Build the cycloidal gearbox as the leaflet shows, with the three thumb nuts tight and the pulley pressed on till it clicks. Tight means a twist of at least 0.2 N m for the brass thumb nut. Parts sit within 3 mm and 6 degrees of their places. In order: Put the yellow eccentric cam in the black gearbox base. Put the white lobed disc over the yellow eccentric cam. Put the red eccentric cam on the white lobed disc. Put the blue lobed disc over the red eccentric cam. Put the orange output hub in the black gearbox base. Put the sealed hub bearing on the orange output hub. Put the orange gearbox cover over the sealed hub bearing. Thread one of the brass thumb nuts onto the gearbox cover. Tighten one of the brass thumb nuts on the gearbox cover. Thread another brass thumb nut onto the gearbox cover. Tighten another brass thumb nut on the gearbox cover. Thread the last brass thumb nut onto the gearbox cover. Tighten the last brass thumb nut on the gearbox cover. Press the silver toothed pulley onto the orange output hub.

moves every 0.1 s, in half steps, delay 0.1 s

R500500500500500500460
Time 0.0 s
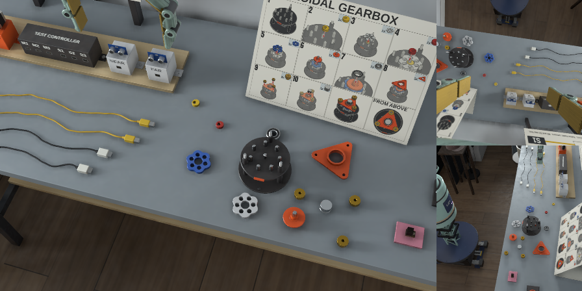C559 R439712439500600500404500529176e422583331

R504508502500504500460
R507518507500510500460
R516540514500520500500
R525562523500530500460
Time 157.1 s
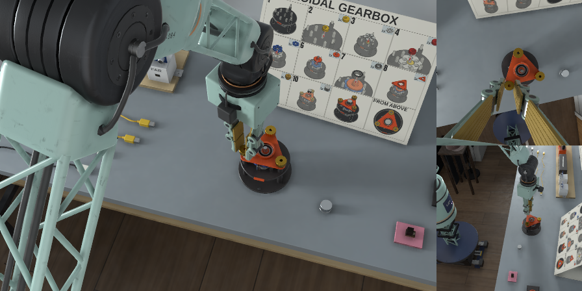C559 R496770408500600500578500437024e459598338

R500512500
hold
hold
R500502500502534500500
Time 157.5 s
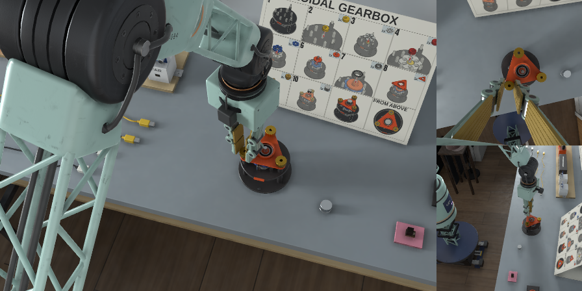C559 R496773408500600500578500437024e460599339

R500502500500568500500
R500502500500582500500
R500502500500584500500
R500502500500584500500
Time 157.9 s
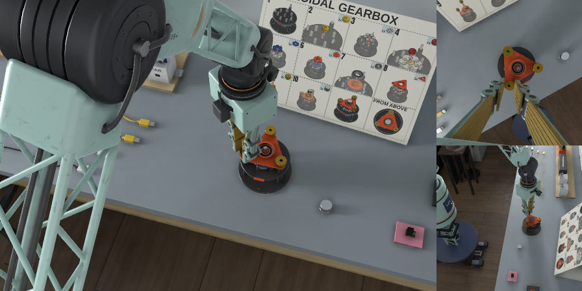C559 R496773408500600500548500412024e460599339

R500502500500584500500
R500502500500582500500
R500502500500582500500
R500502500500582500500
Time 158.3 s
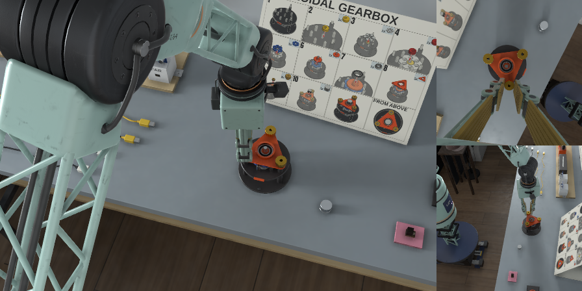C559 R496773408500600500488500401024e460599339

R500502500500584500500
R500502500500582500500
R500502500500582500500
R500502500500582500500
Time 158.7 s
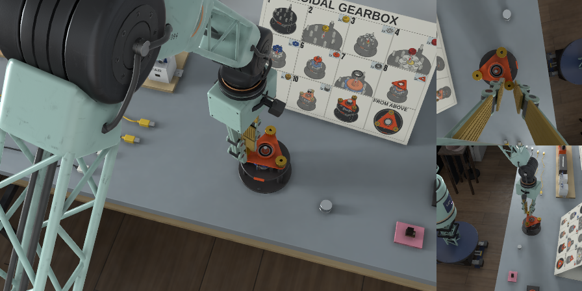C559 R496773408500600500433500425024e460599339

R500502500500582500500
R500502500500582500500
R500502500500584500500
R500502500500584500500
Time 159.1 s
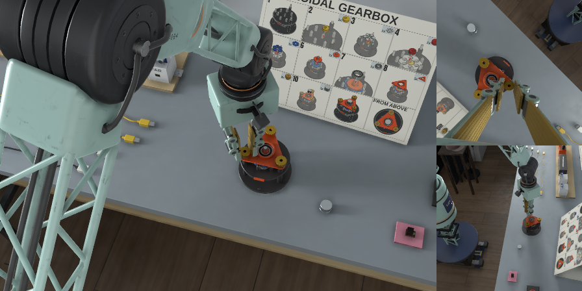C559 R496773408500600500403500477024e460599339

R500502500500582500500
R500502500500582500500
R500502500500582500500
R500502500500582500500
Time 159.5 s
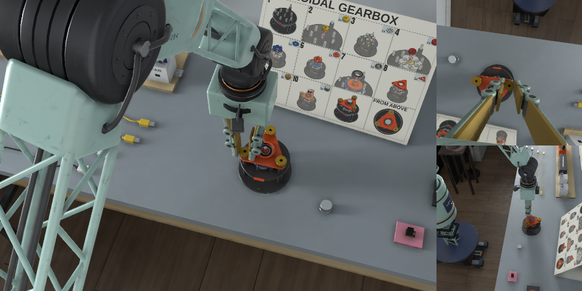C559 R496773408500600500407500537024e460599339

R500502500500582500500
R500502500500584500500
R500502500500584500500
R500502500500582500500
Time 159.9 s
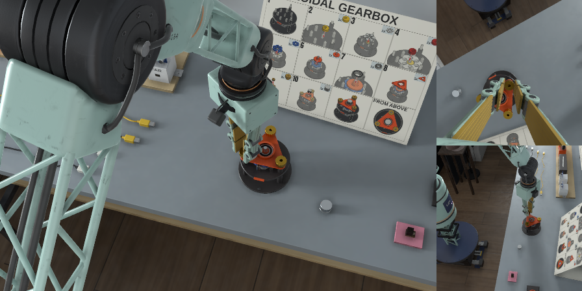C559 R496773408500600500446500584024e460599339

R500502500500582500500
R500502500500582500500
R500502500500582500500
R500502500500582500500
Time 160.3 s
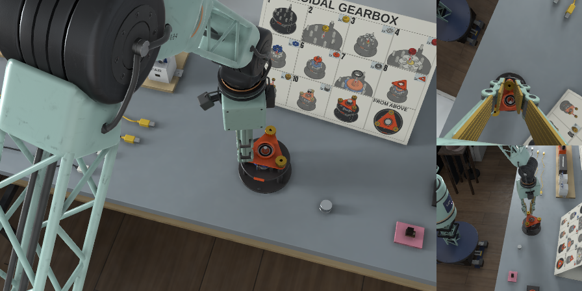C559 R496773408500600500504500600024e460599339

R500502500500582500500
R500502500500584500500
R500502500500584500500
R500502500500582500500
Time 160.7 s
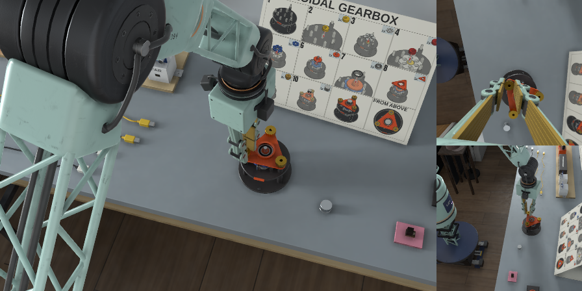C559 R496773408500600500561500580024e460599339

R500502500502582500500
R500502500502582500500
R500502500500582500500
R500502500500582500500
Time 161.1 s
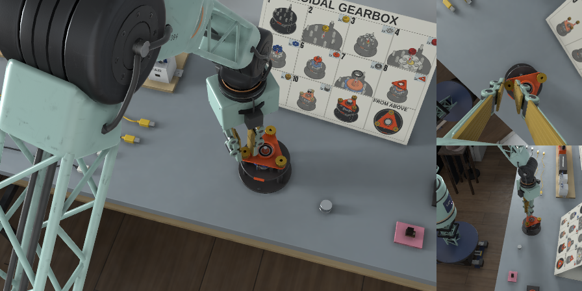C559 R496773408500600501595500530024e460599339

R500502500500574500500
R500502500500556500500
R500502500500534500510
R500502500500514500507
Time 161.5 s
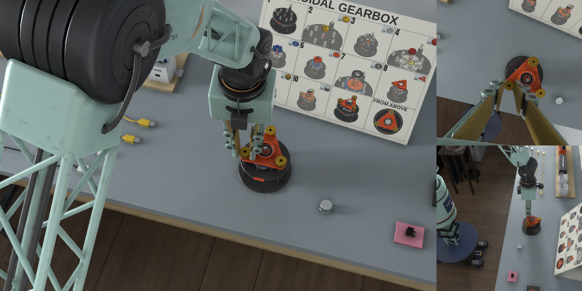C559 R496773408500600500598500478024e460599339

hold
hold
hold
hold
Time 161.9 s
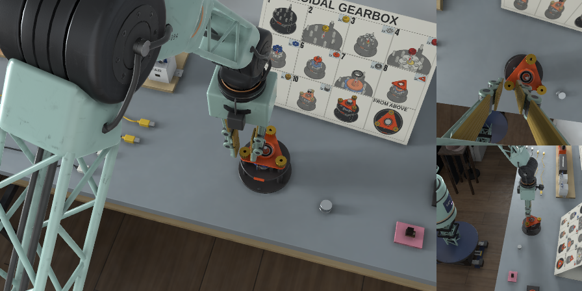C559 R496773408500600500596500472031e460599340

R500500500500482500500
R500500500500448500500
R500500500500424500500
R500500500500418500500
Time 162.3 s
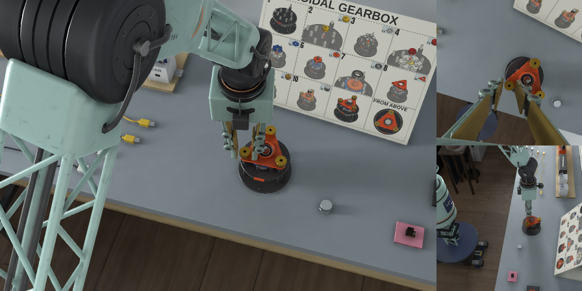C559 R496773408500600500600500496031e460599339

R500500500500418500500
R500500500500418500500
R500500500500416500500
R500500500500418500500
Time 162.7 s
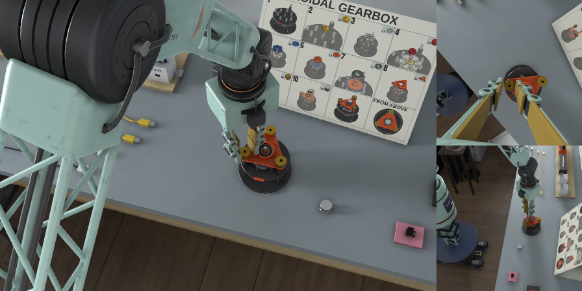C559 R496773408500600500584500554031e460599339

R500500500500418500500
R500500500500418500500
R500500500500418500500
R500500500500418500500
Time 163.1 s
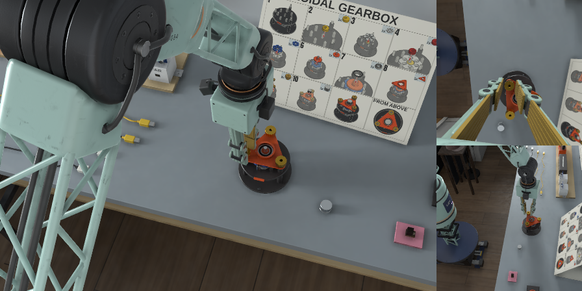C559 R496773408500600500537500593031e460599339

R500500500500418500500
R500500500500418500500
R500500500500418500500
R500500500500416500500
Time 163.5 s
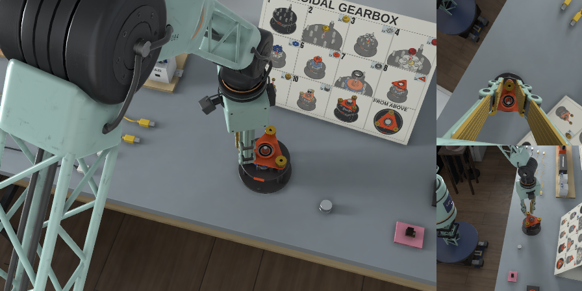C559 R496773408500600500478499597031e460599339

R500500500500416498500
R500500500500418498500
R500498500498418500500
R500500500498418500500
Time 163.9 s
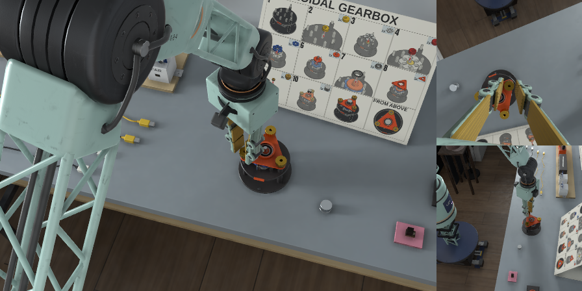C559 R496773408500600501425500567031e460599339

R500500502500418500500
R500500500500418500500
R502500500500418500500
R500500500500418500500
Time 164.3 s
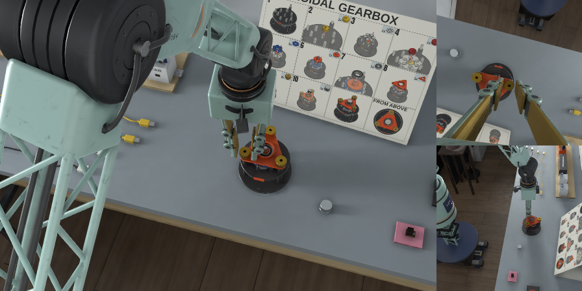C559 R496773408500600500401500512031e460599339

R500500500500418500500
R500498500500418500500
R500500500500418500500
R500500500500418500500
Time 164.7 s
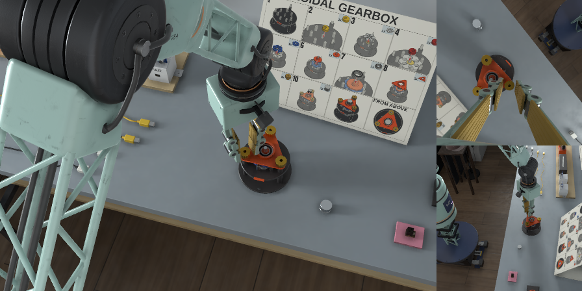C559 R496773408500600500412500453031e460599339

R500500500500418500500
R500500500500416500500
R500500500500416500500
R500500500500418500500
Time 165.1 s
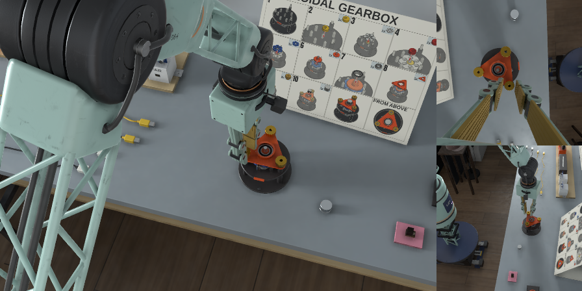C559 R496773408500600500456500410031e460599339

R500500500500418500500
R500500500500418500500
R500500500500418500500
R500500500500418500500
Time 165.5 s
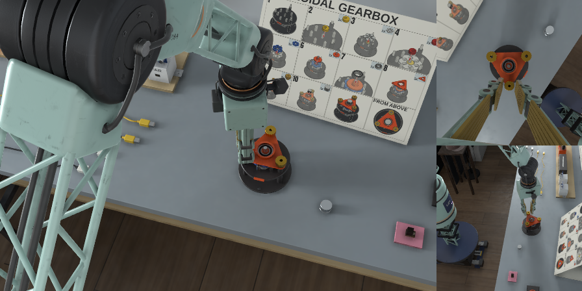C559 R496773408500600500515500401031e460599339

R500500500500418500500
R500500500500422500500
R500500500500436500500
R500500500500454500481
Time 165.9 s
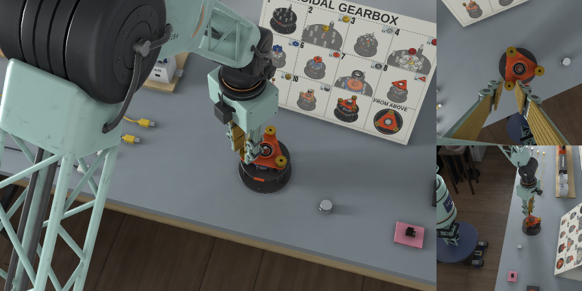C559 R496773408500600500567500426031e460599339

R500500500500476500500
hold
hold
hold
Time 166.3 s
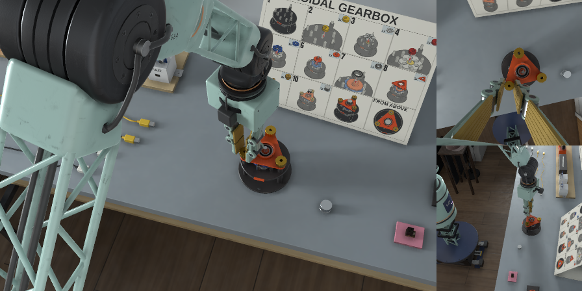C559 R496773408500600500578500437024e460599339

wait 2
R500500500500534500500
R500500500500568500500
R500500500500582500500
R500500500500582500500
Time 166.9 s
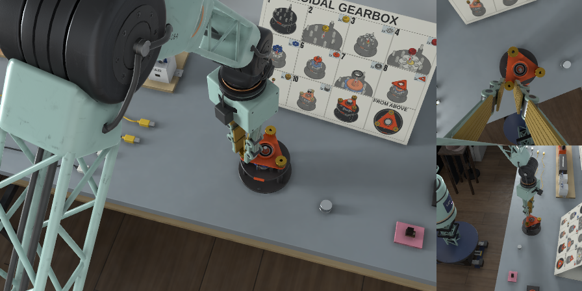C559 R496773408500600500560500420024e460599339

R498500500500582500500
R498500500500582500500
R500500500500582500500
R500500500500584500500
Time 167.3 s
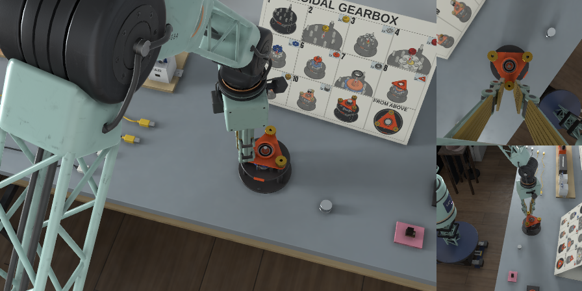C559 R496773408500600500504500400024e460599339

R500500500500584500500
R498500500500582500500
R500500500500582500500
R500500500500582500500
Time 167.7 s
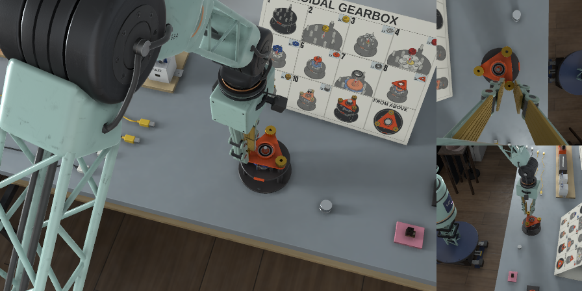C559 R496773408500600500445500416024e460599339

R500500500502582500500
R500500500502582500500
R500500502500582500500
R500500502500584500500
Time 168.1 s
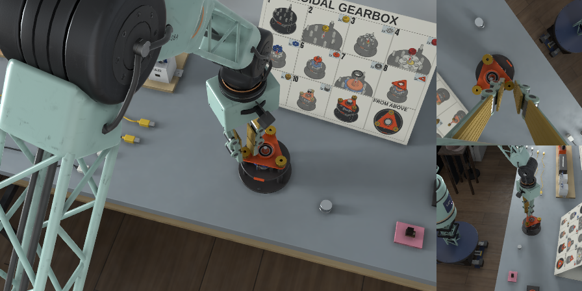C559 R496773408500600500407500462024e460599339

R500500502500582500500
R500500500502582500500
R500500500500582500500
R500500500500582500500
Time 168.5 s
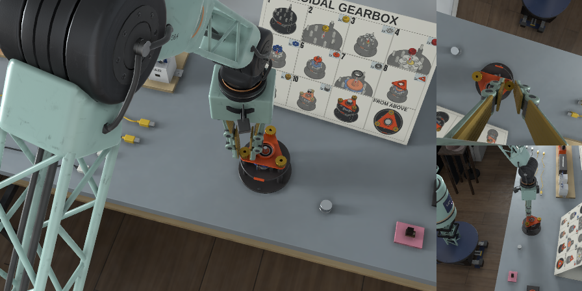C559 R496773408500600500403500523024e460599339

R500500502500582500500
R500500500500584500500
R500500500500584500500
R500500500500582500500
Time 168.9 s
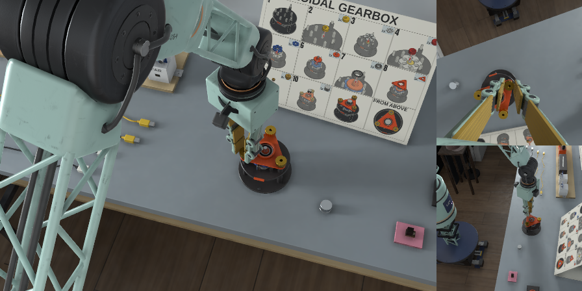C559 R496773408500600500433500575024e460599339

R500500500500582500500
R500500500500582500500
R500500500500582500500
R500500500500582500500
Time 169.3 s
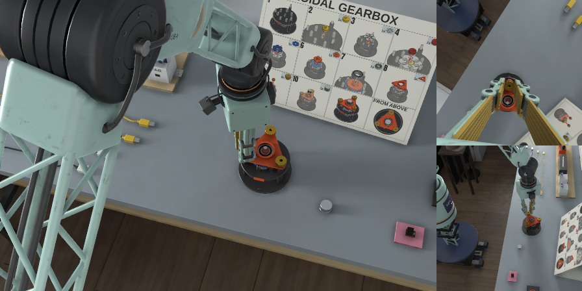C559 R496773408500600500488500599024e460599340

R500500500500584500500
R500500500500582500500
R500500500502582500500
R500500500500582500500
